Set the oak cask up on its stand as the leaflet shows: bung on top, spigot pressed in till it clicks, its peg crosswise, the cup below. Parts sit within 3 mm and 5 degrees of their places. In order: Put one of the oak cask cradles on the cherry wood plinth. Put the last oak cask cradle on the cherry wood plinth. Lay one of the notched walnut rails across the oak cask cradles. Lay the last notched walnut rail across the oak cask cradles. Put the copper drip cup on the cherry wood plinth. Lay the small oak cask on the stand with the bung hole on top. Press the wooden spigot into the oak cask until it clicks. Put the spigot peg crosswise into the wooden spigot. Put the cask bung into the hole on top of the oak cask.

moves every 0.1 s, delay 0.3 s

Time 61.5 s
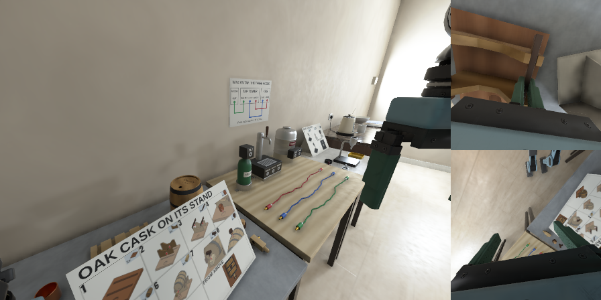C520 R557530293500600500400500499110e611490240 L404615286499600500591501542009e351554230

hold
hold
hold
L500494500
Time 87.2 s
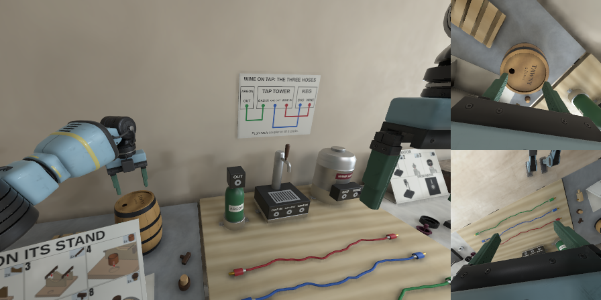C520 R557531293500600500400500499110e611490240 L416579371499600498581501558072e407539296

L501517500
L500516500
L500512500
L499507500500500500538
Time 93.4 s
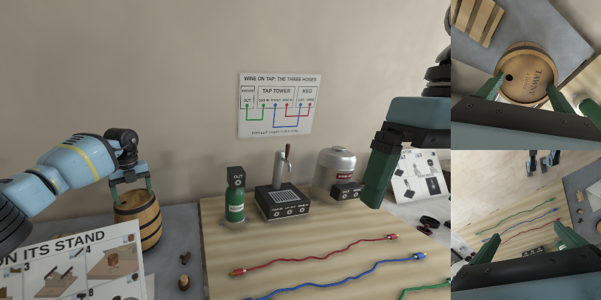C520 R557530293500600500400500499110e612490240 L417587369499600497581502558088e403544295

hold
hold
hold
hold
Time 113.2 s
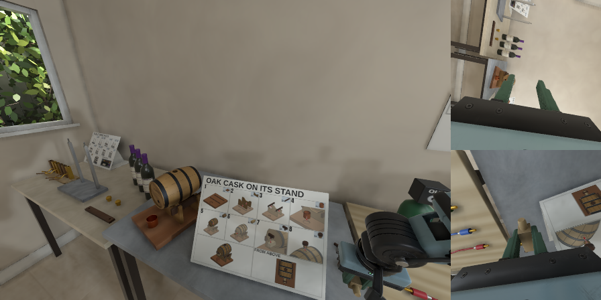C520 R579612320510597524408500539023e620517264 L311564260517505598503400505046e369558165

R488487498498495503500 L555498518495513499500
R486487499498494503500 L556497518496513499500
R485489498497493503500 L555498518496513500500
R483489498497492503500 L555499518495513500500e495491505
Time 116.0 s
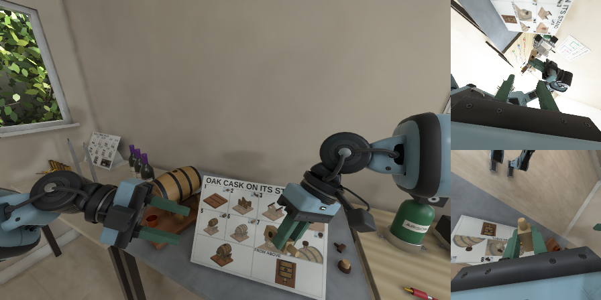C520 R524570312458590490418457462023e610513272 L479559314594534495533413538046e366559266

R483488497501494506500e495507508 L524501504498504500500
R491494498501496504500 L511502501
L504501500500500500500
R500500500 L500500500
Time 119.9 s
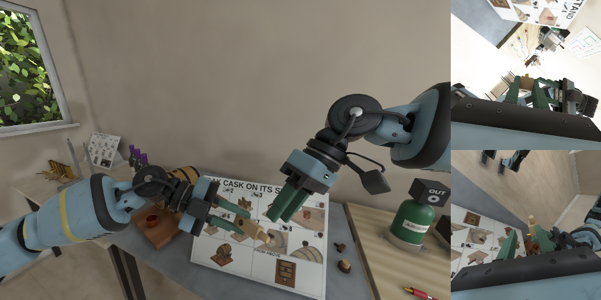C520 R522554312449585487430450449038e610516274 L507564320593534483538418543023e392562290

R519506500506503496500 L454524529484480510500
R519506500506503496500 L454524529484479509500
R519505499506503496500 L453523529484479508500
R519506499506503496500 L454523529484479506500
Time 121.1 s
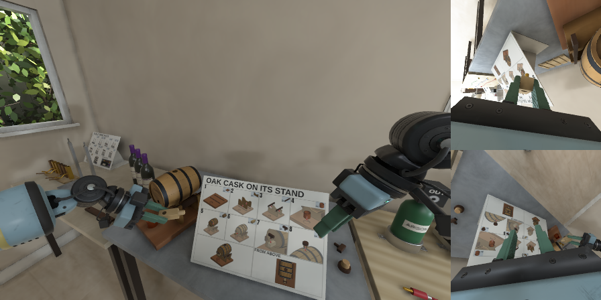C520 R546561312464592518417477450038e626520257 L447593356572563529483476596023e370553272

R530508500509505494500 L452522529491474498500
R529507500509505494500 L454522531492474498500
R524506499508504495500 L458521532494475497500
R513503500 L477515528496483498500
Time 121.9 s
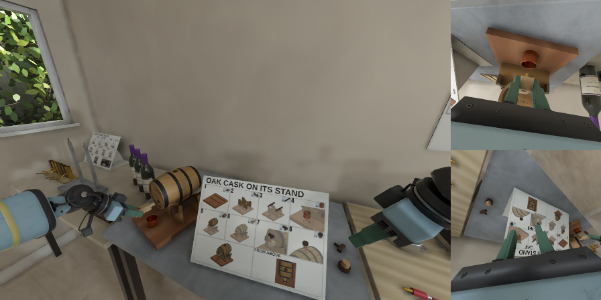C520 R564566312478589539410497456038e636529243 L413611380546571553425500566023e372556275

hold
hold
hold
hold
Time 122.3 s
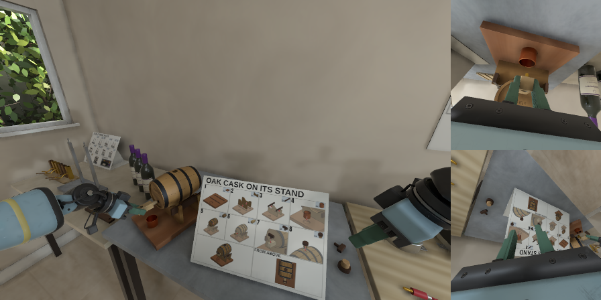C520 R564566312478589539410497456038e636529243 L414611382545571554424499565023e375556277

L501499500
hold
hold
hold
L501501501499500501500
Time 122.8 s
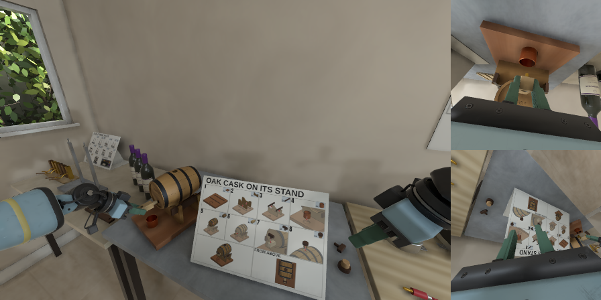C520 R564566312478589539410497456038e636529243 L414611382545571554424499565023e375556277

L502502502499500502500
L504501503
L504501504
L504500505
L504500505
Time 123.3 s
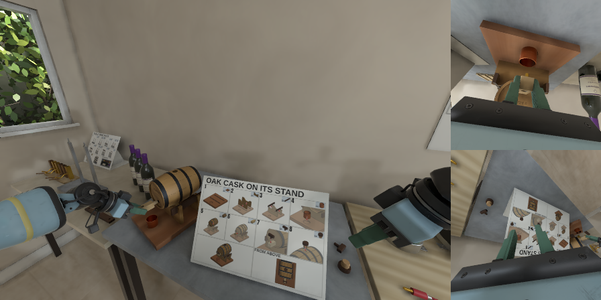C520 R564566312478589539410497456038e636529243 L415611383544572553424499565023e376556278

L503499503500500500500
hold
hold
hold
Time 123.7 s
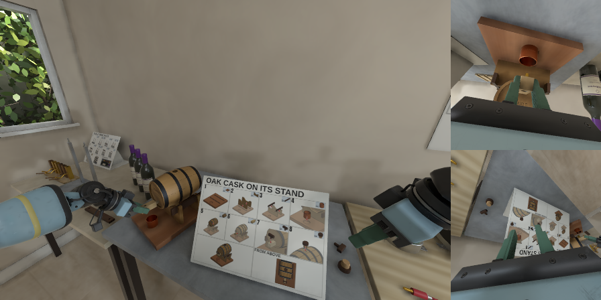C520 R564566312478589539410497456038e636529243 L416611384544573553424499565023e378556280

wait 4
L503499503
L506499506
L507499508
L506499507
L505499505
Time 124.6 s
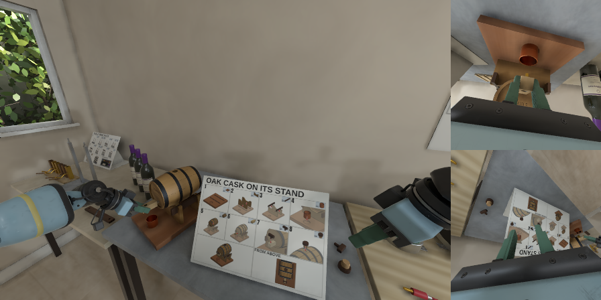C520 R564566312478589539410497456038e636529243 L417611385544573553424499565023e379556281

L504498505
hold
L502499502
L500500499
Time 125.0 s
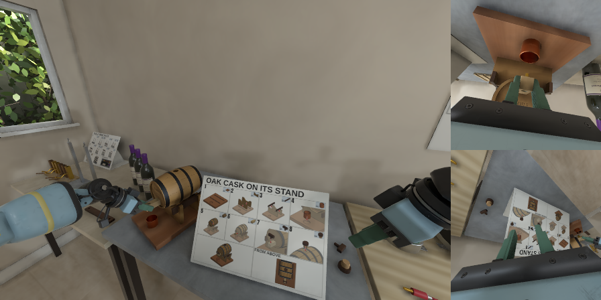C520 R564566312478589539410497456038e636529243 L419612388544573553424499565023e382556283

L498500496
L497499494
L496499494
hold
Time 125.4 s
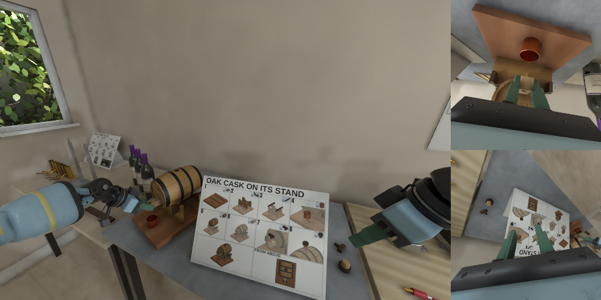C520 R564566312478589539410497456038e636529243 L419611388544573553424499565023e382557283

hold
hold
hold
L500499500
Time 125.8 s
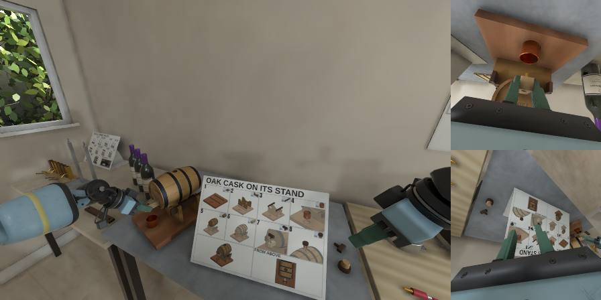C520 R564566312478589539410497456038e636529243 L418611386544573553424499565023e380556282

L501499500
L501499500
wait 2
L500499500500500499519
hold
L500500499500500500500
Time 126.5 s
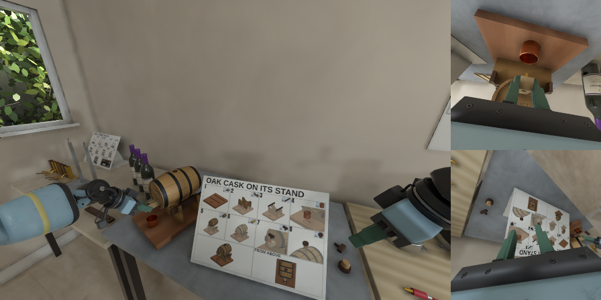C520 R564566312478589539410497456038e636529243 L418611387544573553424498565023e380556282

hold
hold
hold
hold
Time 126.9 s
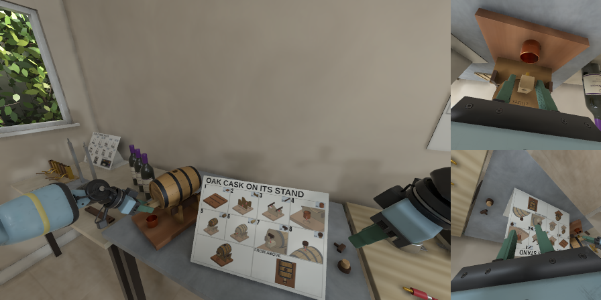C520 R564566312478589539410497456038e636529243 L418611387544572553424499565042e380556282

hold
L499501500
hold
L500501500
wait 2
L498496497
L495491493e492491494
L488479486
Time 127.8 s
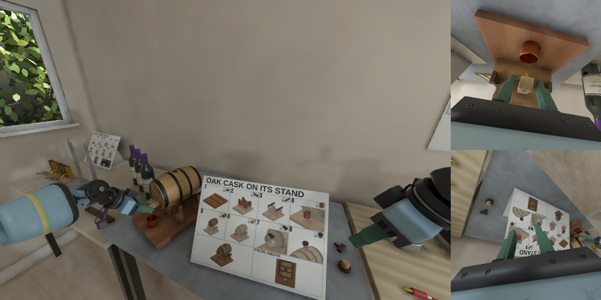C520 R564566312478589539410497456038e636529243 L418612387544572553424499565042e380557282

L485467480
L489457485
L496453494
L500461500
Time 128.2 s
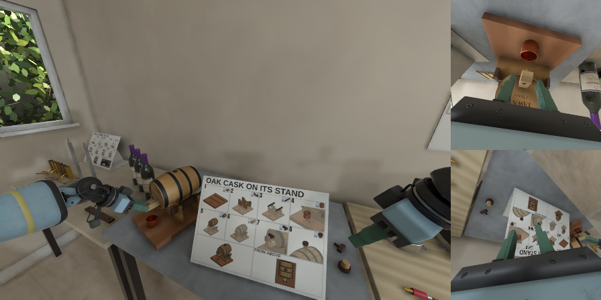C520 R564566312478589539410497456038e636529243 L415605382544572554424498565042e376553279

L501475501
L500488500
hold
L500499500
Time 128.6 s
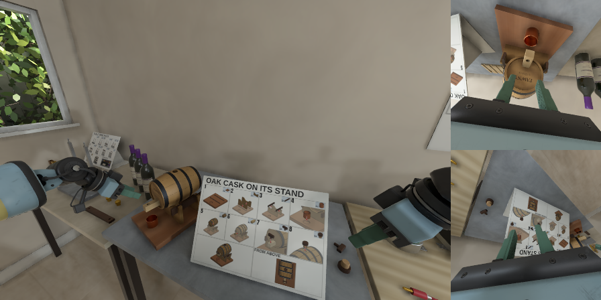C520 R564566312478589539410497456038e636529243 L412588380544572554424498564042e372545274

hold
hold
hold
R500498500 L500499500
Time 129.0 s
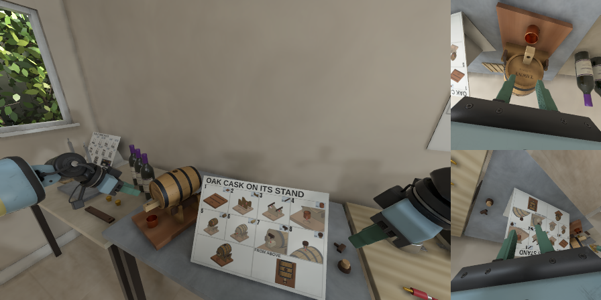C520 R564566312478589539410497456038e636529243 L413585380544572553424498565042e372544274

Re501507501 L500498500e499501500
Re501512502 Le498505501
Re500514503 Le497510501
R500497500501500500500e500514503 Le497510500
R500498500e499515504 Le497512501
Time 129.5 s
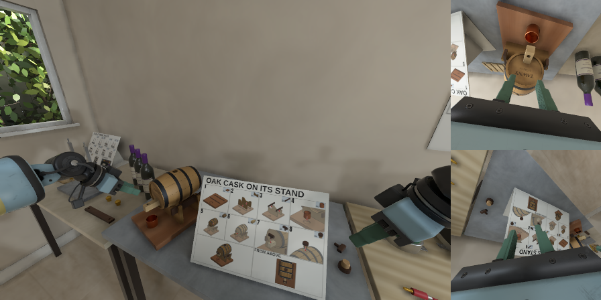C520 R564565312478589539410497456038e636529243 L413584380544572554424498565042e372543274

Re499515504 L500500500e498513501
R500500500e498513504 Le498513501
R500500501e498511504 L500499500e499511501
R500501501e499509503 Le500509501
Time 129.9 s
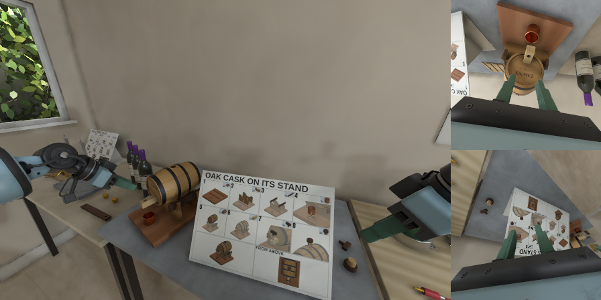C520 R564556307478589540410497456038e636527240 L413576376544572554424498564042e371539270

Re499505502 L501500500
hold
L500501500
hold
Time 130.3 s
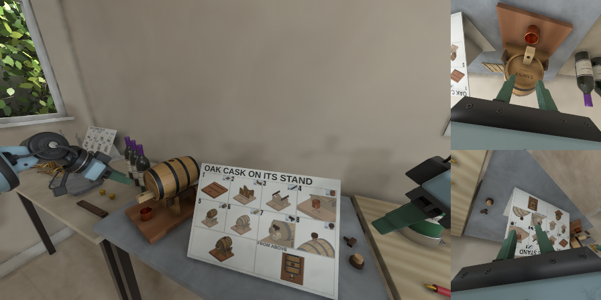C520 R564549304478589540410497456038e635524239 L412568372543572554423498564042e370536267

hold
hold
R505502502498504502500
R512504506496510504524
R523509513492520507500
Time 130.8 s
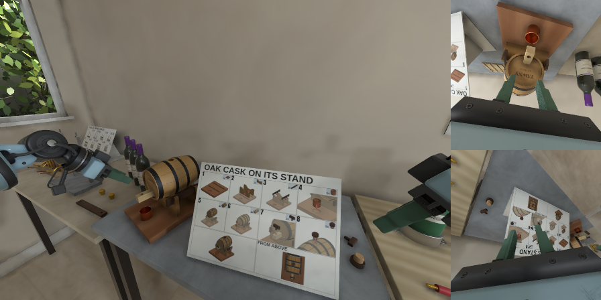C520 R564548304478589540410497456038e635524238 L413568372543572554423498564042e370536267

R533513519489529509500
R538516522487535510500
R538517522487537511500
R537517522488537510500
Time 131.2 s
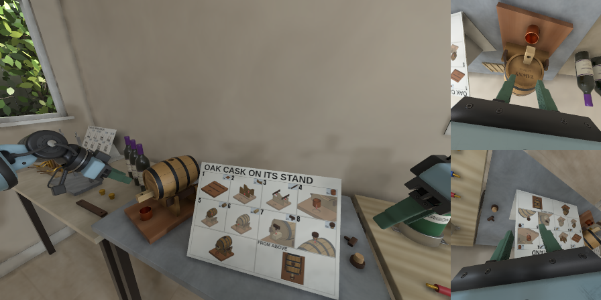C520 R571551308479591536404487477060e636525238 L413568372543572554423498564042e370536267

R536517523489538509500e498504509
R534518523489538507500
R532519522489538507500
R529519522490538506500
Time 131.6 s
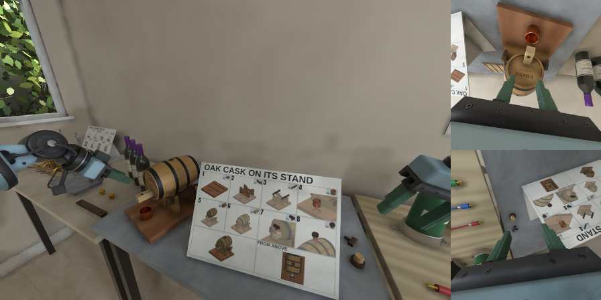C520 R587558318482594529410473533062e636527239 L413568372543572554423498564042e370536267

R526521522490538505500
R522523523491539505500
R519524523491539504500e489499523
R515525523492540503500e487499525
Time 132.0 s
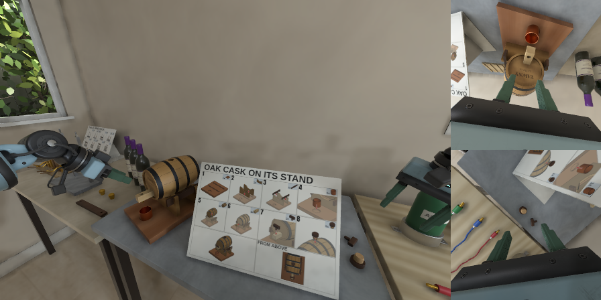C520 R600566328487597522446475580062e634527244 L413568372543572554423498564042e370536267

R511527522492539502500e485499526
R508528522493539501500e483501528
R506529523493540500500e481505530
R503531522494540500500e479506531
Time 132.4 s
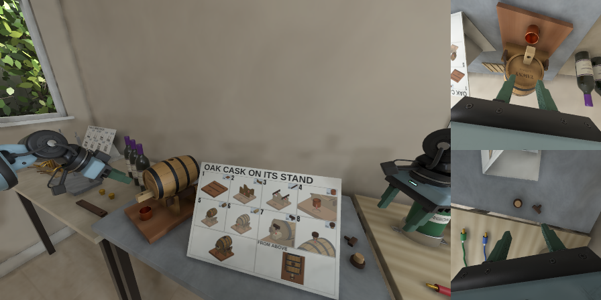C520 R608576338492599514502486599062e629526253 L413568372543572554423498564042e370536267

R499534522494539499500e475508533
R493540520495536498500e475514532
R488543518496531498500
R489538510498518498500
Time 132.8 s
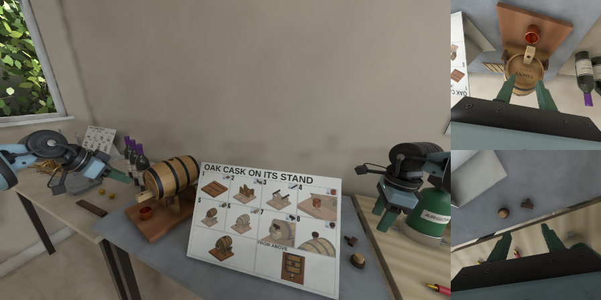C520 R610587347496600507552496585062e621527266 L413568372543572554423498564042e370536267

R491527503500507499500
R496513500
R499504499
hold
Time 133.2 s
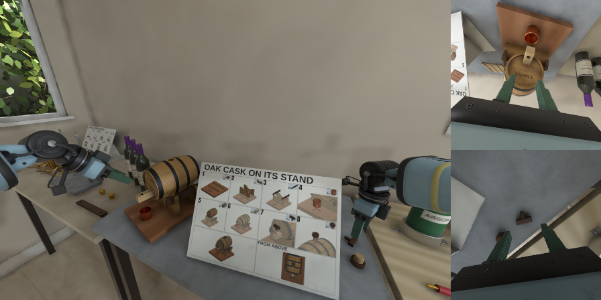C520 R606604354500600501583499556062e611534278 L413568372543572554423498564042e370536267

R500500500
R499501501
R499504501499499501500
R498509502
R499518502
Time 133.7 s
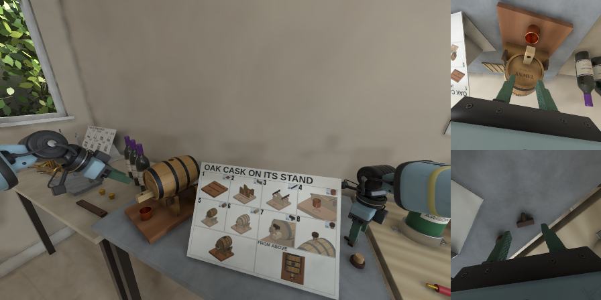C520 R605608354501600501584499554062e611535279 L413568372543572554423498564042e370536267

R499523502500499501500
R500520501
R500513501500500500460
R499507500500500500460
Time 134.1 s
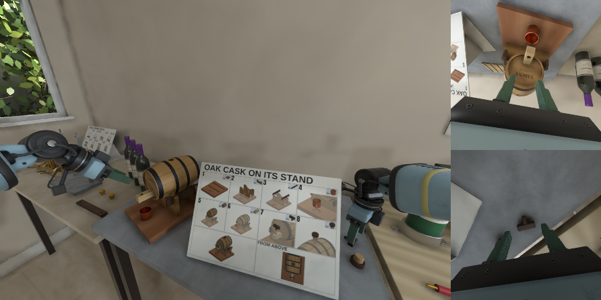C520 R604612355500600500583500555062e609538280 L413568372543572554423498564042e370536267

R499504499500500500460
R500501499500500500460
R500501499499500500490
R500500499499500500490
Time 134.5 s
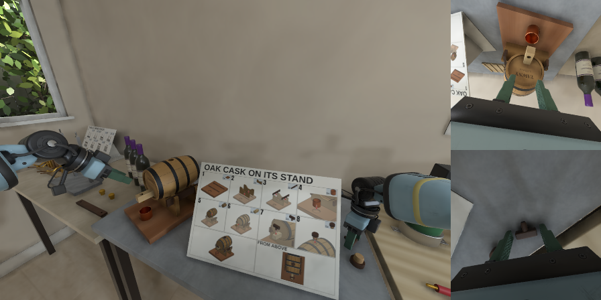C520 R604618355499600500583501556048e608541282 L413568372543572554423498564042e370536267

R500499500500500500490
R500493500
R500487500
R500481500
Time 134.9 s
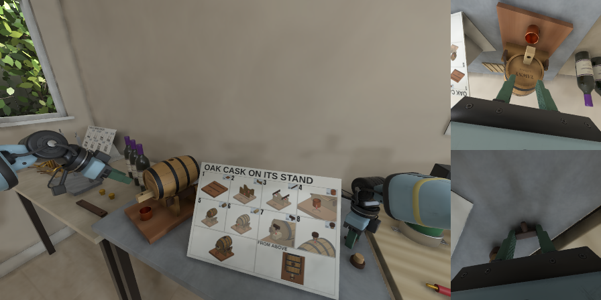C520 R604618355499600500583501556041e608541282 L413568372543572554423498564042e370536267

R500479500
R500486500
R500495500
hold
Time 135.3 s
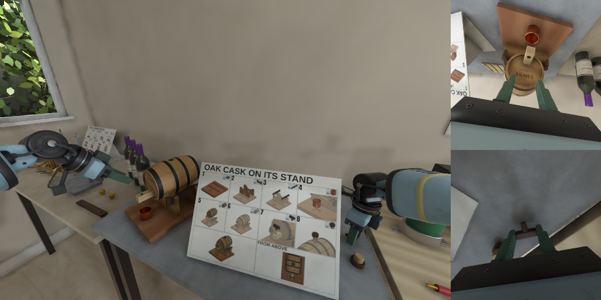C520 R604613355499600500583501556041e609538281 L413568372543572554423498564042e370536267

hold
R498498496500502501500 L502499498500502500500
R494495490499505502500e509497493 L506498496501503501492
R488489478499510503500e518489482 L513496490502507504500
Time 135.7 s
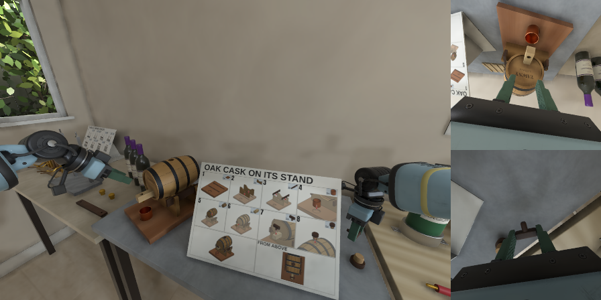C520 R604610355499600500583501556041e609536280 L413568372543572554423498564042e370536267

R481484466498516505500e524482473 L521493485503511507500
R476480458497520506500e526483469 L526491481504514508500
R474477457496521507500e523484469 L527489480505515508500
R472477456494522507500e520486470 L528491479504516508500
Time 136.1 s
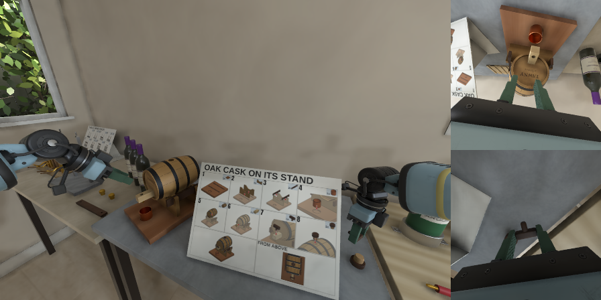C520 R600607348496600499589504546041e613534276 L417567369545573551429494570034e370536266

R472477458494523507500e517489472 L529489480505516507500
R471477458493523506500e515491473 L530490479505516507500
R470477458492524507500e514494474 L529490478505516507500
R470475460491524507500e512495476 L530488478506517507500
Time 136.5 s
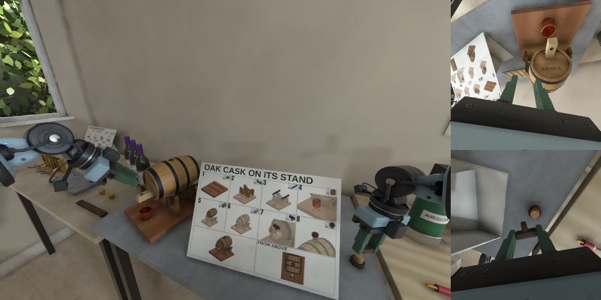C520 R589597330486599496598515516041e623527263 L428562361547575546448481583034e369533265

R469476460490525506500e510496478 L531490478506518507500
R467475462489526506500 L532489477506519507500
R466474464488526507500 L533488476506519507500
R464472466486528507500 L536487474507521507500
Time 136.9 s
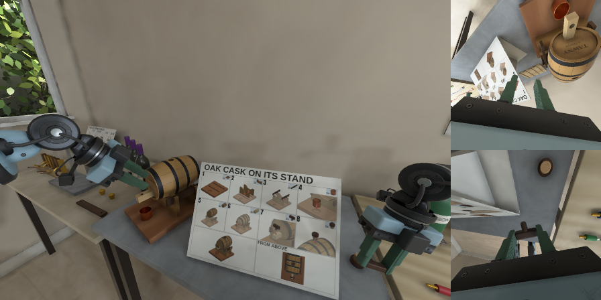C520 R577587312474596492595524479041e629524252 L441557351550577541473469591034e370530265

R462472470484529506500 L539486473508522507500
R459471476482530506500 L540485471509523507500e513487508
R457471483480531506500 L542485469509524506500e515486509
R457471491479531506500 L543485469510525506500
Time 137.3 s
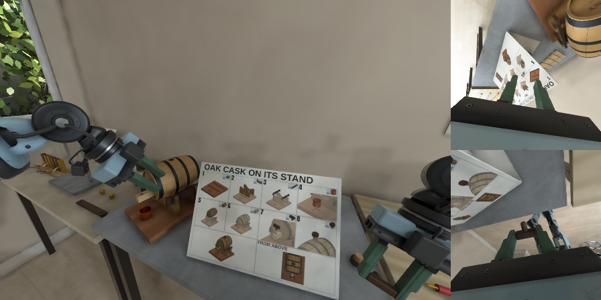C520 R562576296462592488576523439041e632521244 L456552341553578533505459591034e373527268

R457471499478531506500e483480513 L543484469510526505500
R457473507476530505500 L542485469510525504500
R457474512475528505500 L542485470510525504500
R457475516475527504500 L540486472510524503500
